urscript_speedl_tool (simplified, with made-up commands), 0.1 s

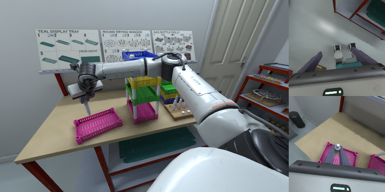R -327 308 490, -50 73 47, 69 0 73, 18. L -238 296 -47, 0 100 0, 63 0 77, 128. Base. Head -51 30. Camera 528, 0 50 87, 100 0 0

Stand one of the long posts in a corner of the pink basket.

right: speedl(in_tool([0.130, -0.135, 0.160, 0.10, 0.06, -0.10]), a=5)
right: rq_move(254)
left: speedl(in_tool([0.000, 0.000, 0.000, 0.00, 0.00, 0.00]), a=5)
left: rq_move(0)
set_base([0.000, 0.000, 0.00])
set_head([0.00, 0.00])
